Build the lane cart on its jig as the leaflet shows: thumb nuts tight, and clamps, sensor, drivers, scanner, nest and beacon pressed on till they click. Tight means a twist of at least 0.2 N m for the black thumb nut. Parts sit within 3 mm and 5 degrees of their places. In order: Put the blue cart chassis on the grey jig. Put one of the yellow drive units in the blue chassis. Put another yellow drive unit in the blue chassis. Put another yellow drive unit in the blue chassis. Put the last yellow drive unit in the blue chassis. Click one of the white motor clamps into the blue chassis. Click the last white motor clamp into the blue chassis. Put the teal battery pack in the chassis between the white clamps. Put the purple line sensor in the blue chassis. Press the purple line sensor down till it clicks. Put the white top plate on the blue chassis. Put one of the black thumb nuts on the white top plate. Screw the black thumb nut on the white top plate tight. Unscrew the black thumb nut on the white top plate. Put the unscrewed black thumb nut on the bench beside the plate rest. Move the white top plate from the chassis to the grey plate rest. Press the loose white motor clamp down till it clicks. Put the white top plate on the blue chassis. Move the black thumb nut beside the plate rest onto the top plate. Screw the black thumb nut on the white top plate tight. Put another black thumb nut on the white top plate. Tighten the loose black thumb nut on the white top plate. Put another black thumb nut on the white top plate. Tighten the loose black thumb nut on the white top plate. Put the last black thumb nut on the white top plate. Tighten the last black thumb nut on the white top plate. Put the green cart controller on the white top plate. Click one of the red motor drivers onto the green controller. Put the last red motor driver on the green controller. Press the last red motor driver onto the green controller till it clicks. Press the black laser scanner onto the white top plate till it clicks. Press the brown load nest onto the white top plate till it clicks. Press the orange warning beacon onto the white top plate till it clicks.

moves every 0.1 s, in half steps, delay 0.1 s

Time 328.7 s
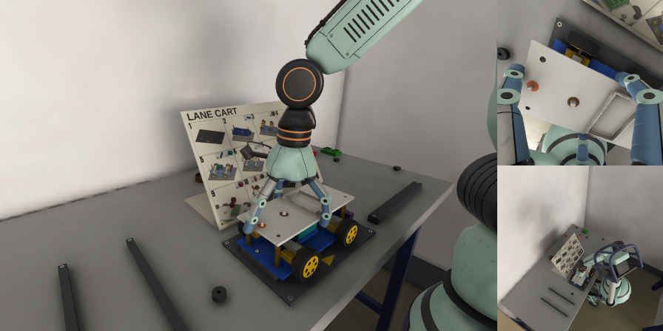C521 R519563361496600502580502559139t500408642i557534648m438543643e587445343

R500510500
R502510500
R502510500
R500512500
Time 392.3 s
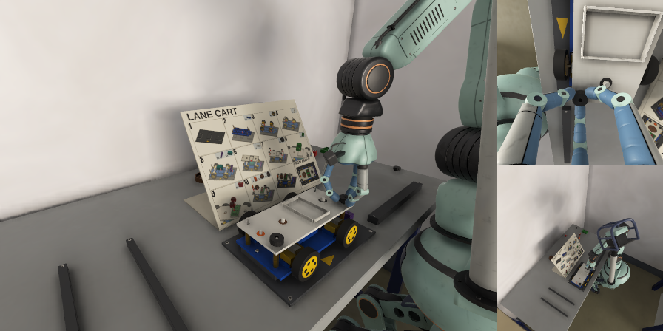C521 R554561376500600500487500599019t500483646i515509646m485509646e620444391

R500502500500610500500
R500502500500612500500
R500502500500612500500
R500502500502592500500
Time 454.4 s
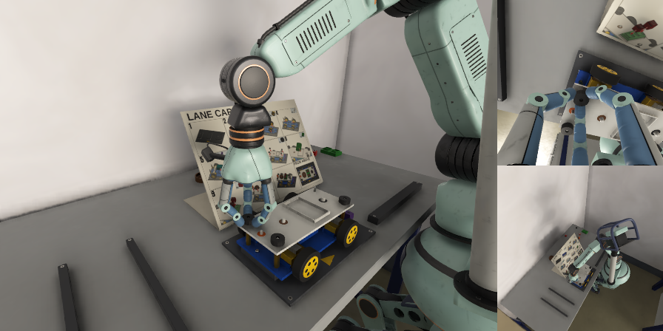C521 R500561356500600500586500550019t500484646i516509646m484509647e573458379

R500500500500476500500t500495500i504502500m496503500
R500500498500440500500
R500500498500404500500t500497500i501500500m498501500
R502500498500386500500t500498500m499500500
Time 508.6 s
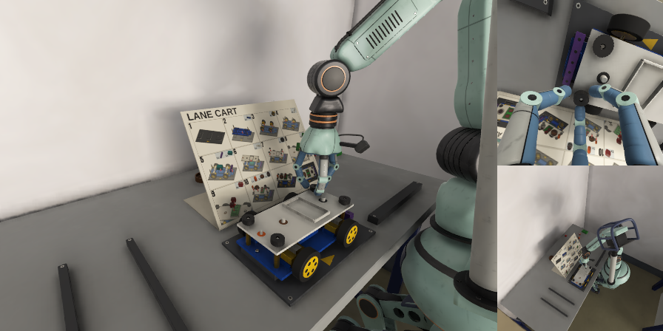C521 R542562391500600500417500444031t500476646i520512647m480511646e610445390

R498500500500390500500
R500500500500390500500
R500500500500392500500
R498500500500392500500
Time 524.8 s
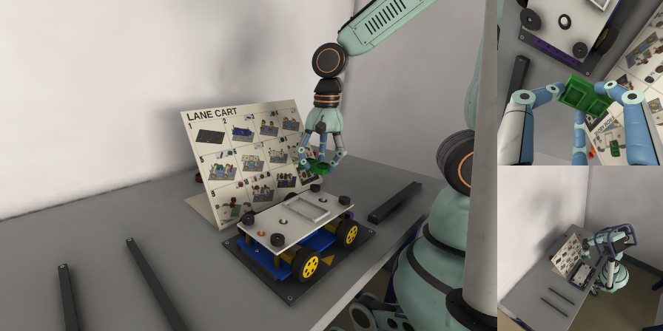C521 R547552404500600501436499577052t500465647i529516647m471516648e614444374

R478502438498498500500
R471504421
R469504412
R469506412
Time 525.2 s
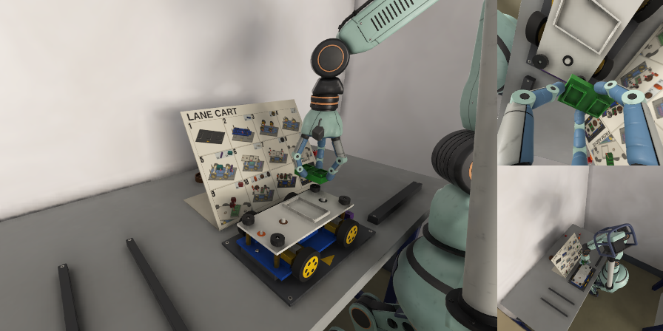C521 R542552391501600501436500576052t500465647i529516647m471516648e614444377

R474506427
R479504445
R479506445
R479510443498498502500
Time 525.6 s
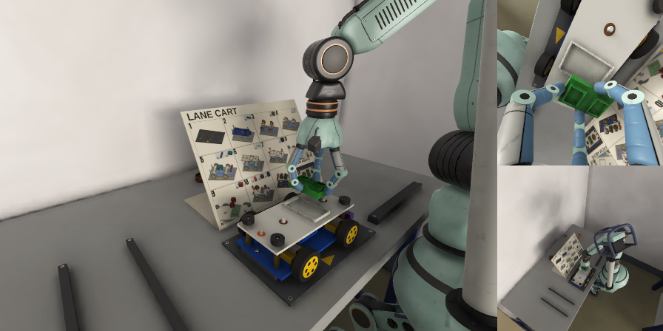C521 R536553376501600501436500576052t500465647i529516647m471516648e610444380

R485514456
R493514476
R496508489
R498502498
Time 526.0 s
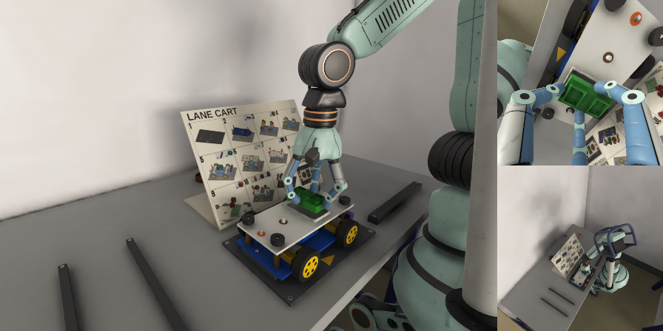C521 R534556368500600500435500576052t500465647i529516647m471516648e604445381

hold
hold
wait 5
R500502500
R498506500500500498500
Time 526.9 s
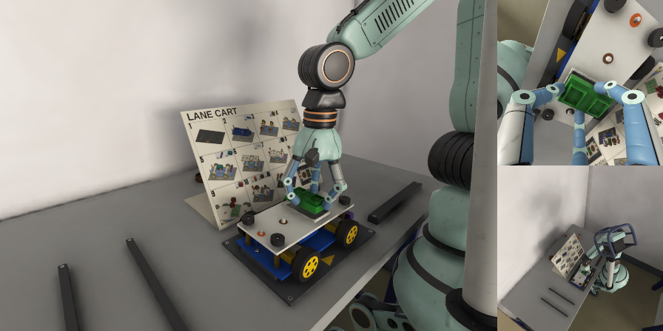C521 R533556368500600500435500576052t500465647i529516647m471516648e604445381

R498510500501502496500
R498512500
R500512500500500500500
R500510500
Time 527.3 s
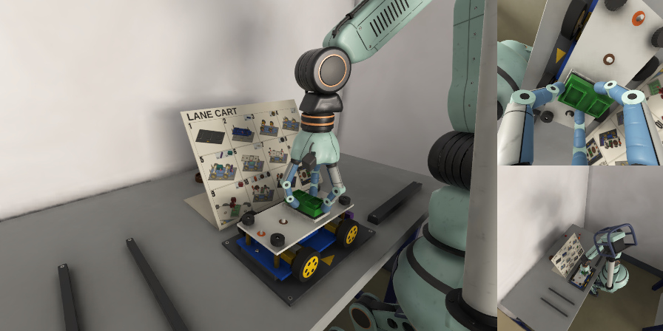C521 R533558367502600500436501576052t500465647i529516647m471516648e601445381

R500510500
R500510500
R500508500
R500500500t500502499i497501500m503501499
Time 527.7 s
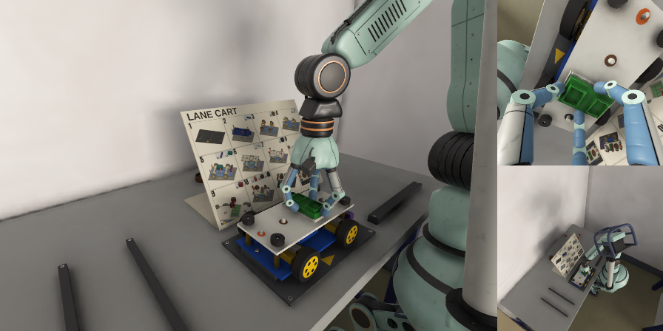C521 R533560368501600500435501576052t500465647i529516647m471516648e600445381

Rt500503498i496501499m504501497
R500500500t500504498i494501499m506501497
Rt500505497i492500498m508500496
Rt500505498i489498498m510498497
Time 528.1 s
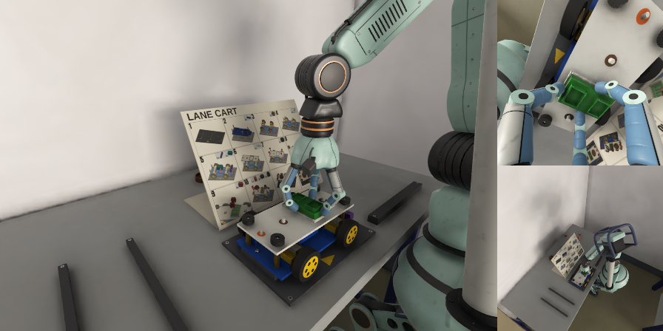C521 R533560367501600500435501576053t500466646i530517647m470517646e600445381

Rt500505499i487497497m512496497
Rt500503500i492498499m507497499
Rt500501500i499500500m501500500
Rt500498500i502501500m498501500
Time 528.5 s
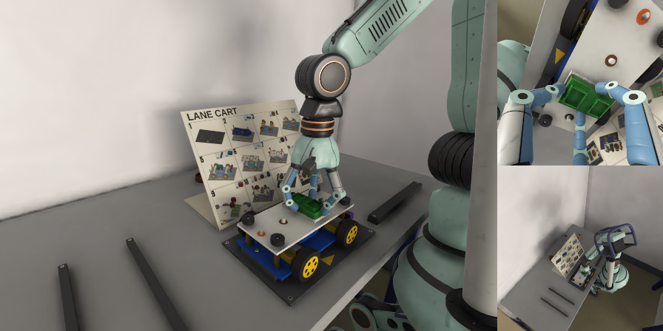C521 R533560367501600500435501576053t500466646i530518647m470518646e600445381

Rt500496500i504502500m497502500
Rt500494500i506504500m495503500
R500498500t500495500
Ri503502499
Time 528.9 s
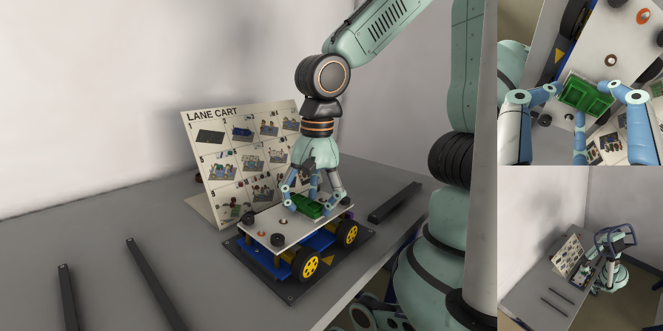C521 R533560368501600500435501576063t500461646i535520647m466520646e600445381

hold
Rt500499501
hold
R500498500
R500496500
R502486502m499500501
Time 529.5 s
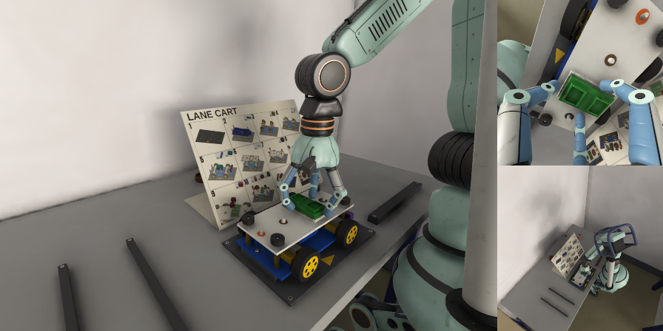C521 R533560367501600500435501576067t500458647i537521646m465521646e600445381

R503466507
R512450521500502500500
R528442551
R543446578500504500500
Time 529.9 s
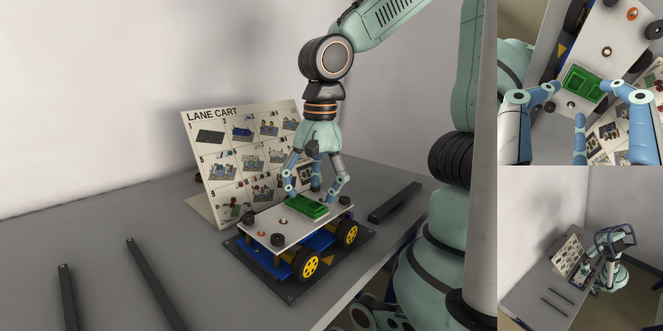C521 R535551371501600500436501577068t500458647i537521646m463521647e606445381

R554466597
R561482609500504498500
R562490613
R561494613502504498500
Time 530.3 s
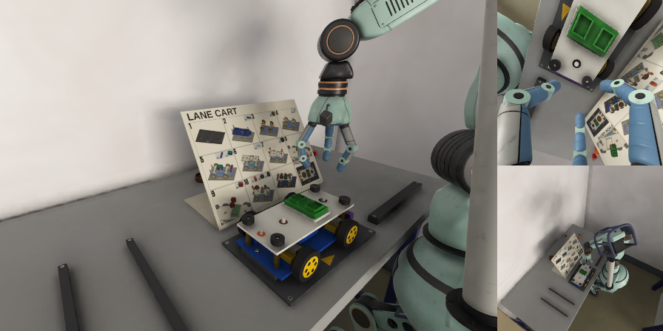C521 R547544393501600498438502578068t500458647i537521646m464521647e621444376

R557496612
R553498617502502498500
R547502618502504498500
R542506621
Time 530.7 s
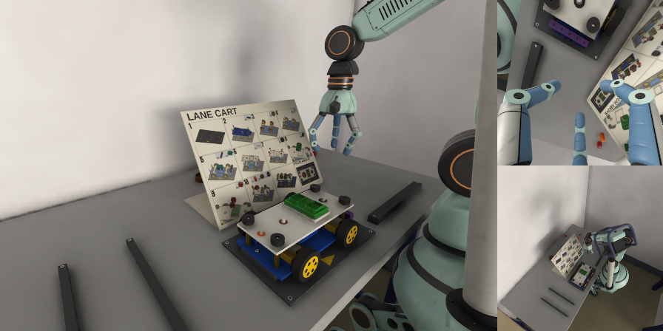C521 R559543417500600498440502580068t500458647i537521646m464521647e618443366

R537510626504504499500
R529514625
R524518623502504498500
R519522626
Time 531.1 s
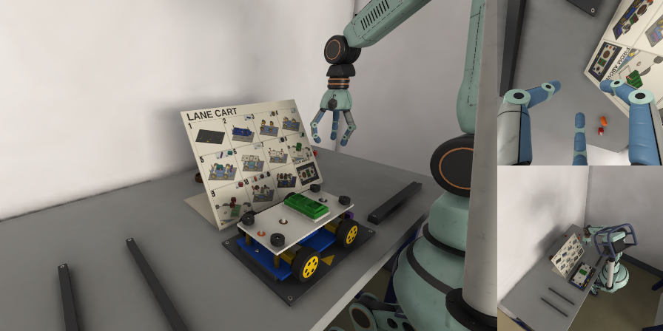C521 R566545444500600499442501581068t500458647i537521646m464521647e605444374

R514524630502504498500
R510526629
R510528629504502499500
R509528626502504498500
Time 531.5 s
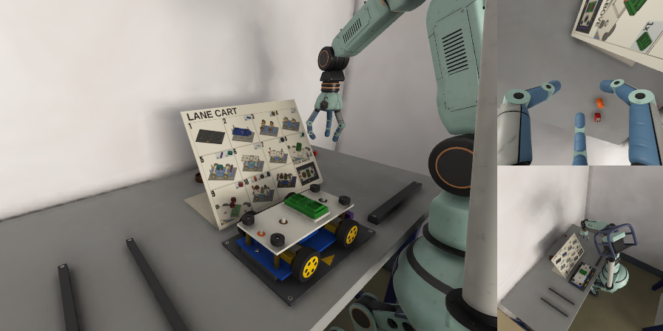C521 R569551474500600499444501583068t500458647i537521646m464521647e594452401

R509526626502504500500
R509528624
R509532624504504501500
R507538614
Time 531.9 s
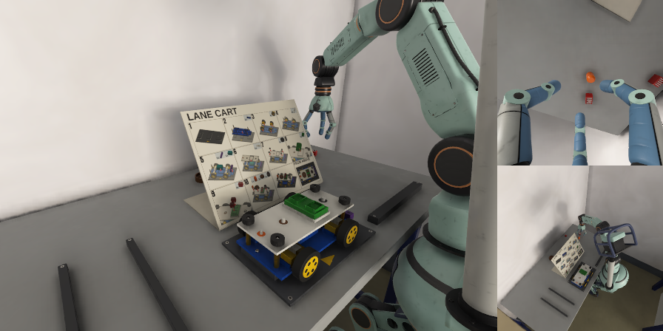C521 R571555498500600499445501584068t500458647i537521646m464521647e591461417

R506546589
R505546556502502500500
R503536527
R500526510
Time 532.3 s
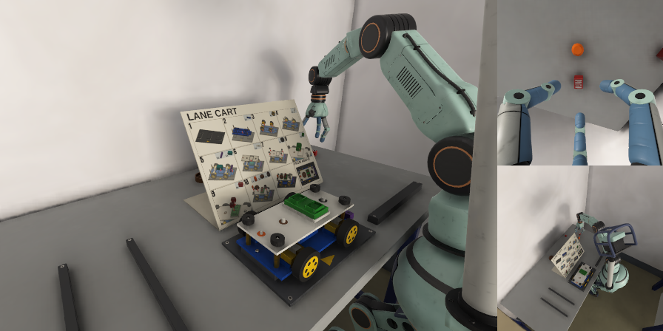C521 R572564515500600499447501585068t500458647i537521646m464521647e590475434

hold
R500504500
hold
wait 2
R504520499500502500500
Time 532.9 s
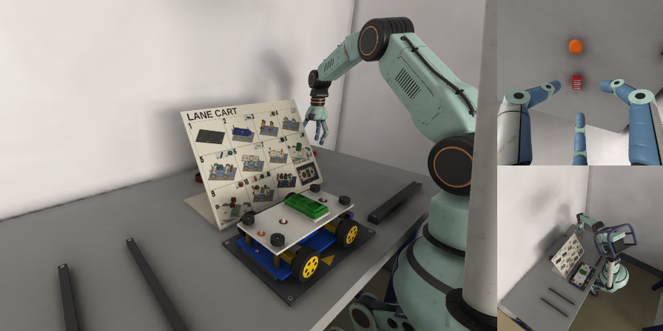C521 R572566515500600500447500585068t500458647i537521646m464521647e590477435

R509540498
R506548499502502500500
R504544499
R502534498
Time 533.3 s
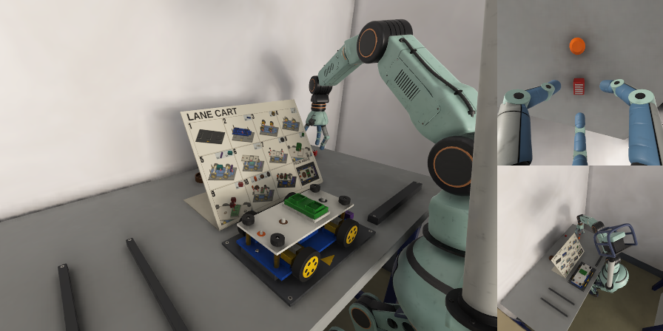C521 R573574515500600500449499586068t500458647i537521646m464521647e590479437

R500520500
R498510500
hold
hold
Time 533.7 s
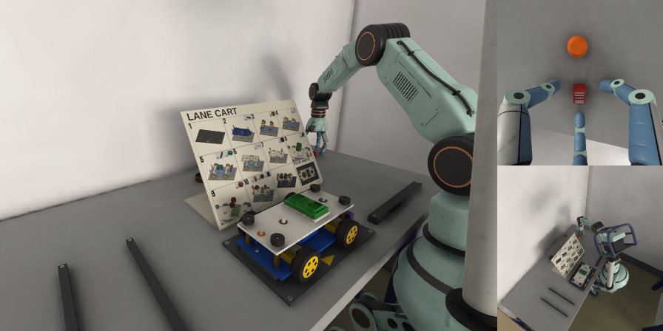C521 R573578515500600501449499586068t500458647i537521646m464521647e590480438

hold
Rt500512500i490494501m511494500
hold
Rt500513500i490494500m511494500
Rt500513500i488493500m511493500
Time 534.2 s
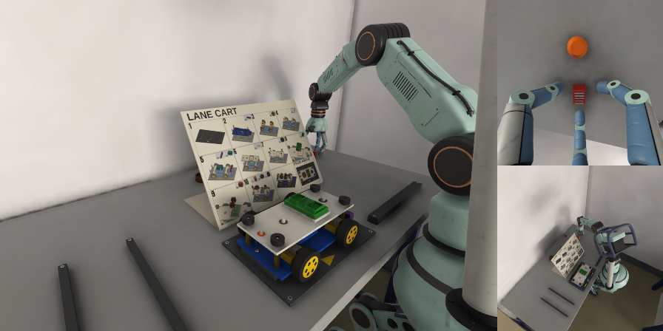C521 R573578515500600501449499586052t500467647i530518647m471517647e590480438

Rt500513500i489493500m511493500
Rt500506500i489493500m511494500
Rt500506499i494497499m506497499
Rt500506498i493496497m507496497
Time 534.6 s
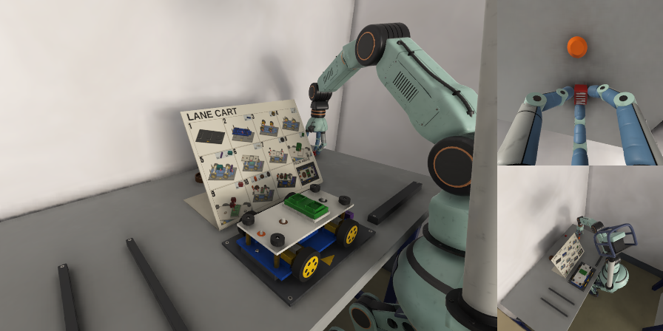C521 R573578515500600501449499586024t500481647i518510647m483510647e590480437

Rt500516492i482490489m518490489
Rt500523487i472483480m527484480
R501488496t500521488i474484482m524486482
R499466485500502500500i479481484m515491490
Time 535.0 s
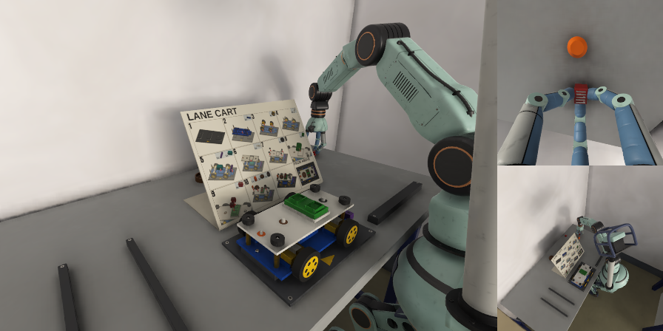C521 R573578515500600501449499586012t500484646i513511646m492505643e590480437

R497454456500506500500m513493492
R493456415498508500500t500521488i480480484
R490460388498508500500i481479484
R489464377500508500500
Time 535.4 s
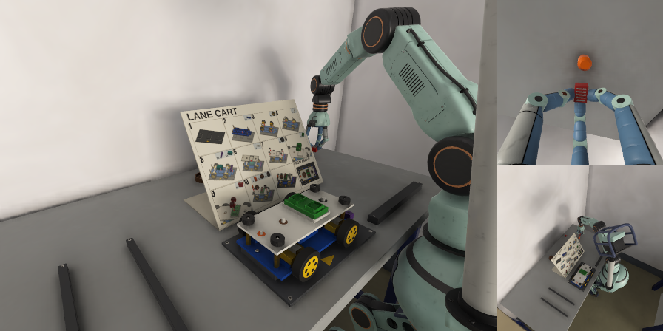C521 R573570505500600501452499588011t500484646i512511645m492504643e590470428

R489468373500508500500i482478484m512493492
R489470375498508500500
R489468373496508499500t500520489i482477484m511493493
R489468375496508499500
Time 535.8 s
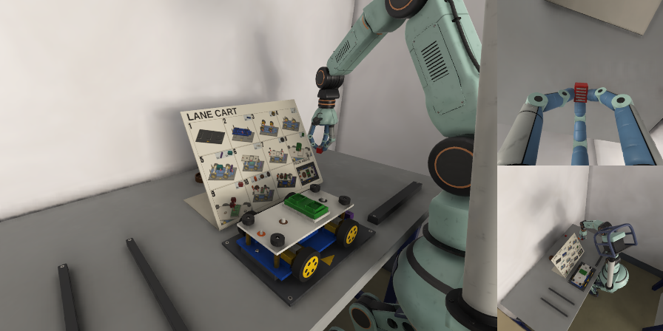C521 R570563478500600502457498590011t500484646i513511645m492504643e592455407

R489470375498508500500
R489470373498508500500i483476484m510495494
R487470375498510500500
R481472374498510500500m509495495
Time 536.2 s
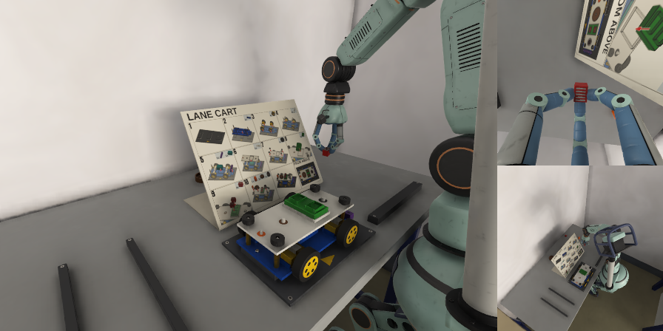C521 R568556451500600502463498593012t500484646i513510645m492504643e599446384

R471476375496508501500
R457482381496508501500i483476483m508496496
R444488384498508500500
R433494390498508500500i484475483m506496496
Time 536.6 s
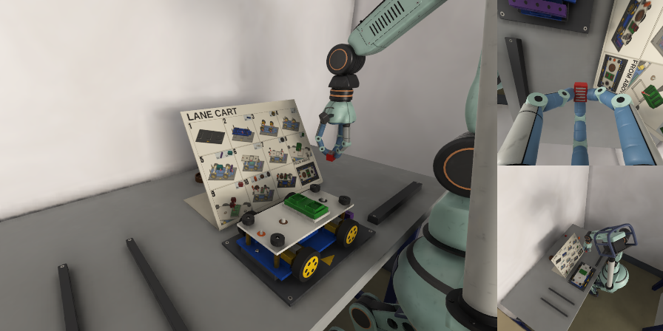C521 R561551421500600502470498595012t500484646i514510645m493504643e615443368

R425498391496510501500i484475484m506497497
R421500396496510501500
R421500396498508502500i483476484m504497498
R420500394498508502500
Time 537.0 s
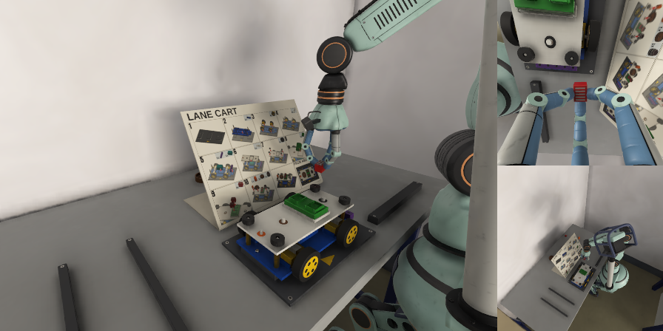C521 R545550398501600502477498597012t500484646i514509646m493505643e615444377

R426500403495508503500
R439502420495506503500t501520488i484477484m503497498
R455500440498504502500t501520489i484477485m502497499
R471500461t501520489
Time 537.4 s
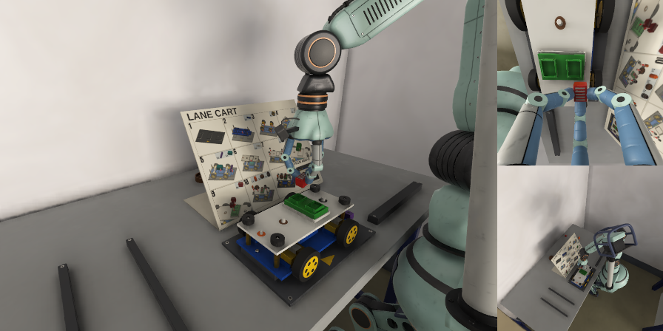C521 R532550380500600501481499598012t500484646i514509646m493505643e607444380

R484500480498502502500t501518490i486480487m499499500
R493500493t501515492i489483491m498500501
Rt501515492
Rt501517491i487482489
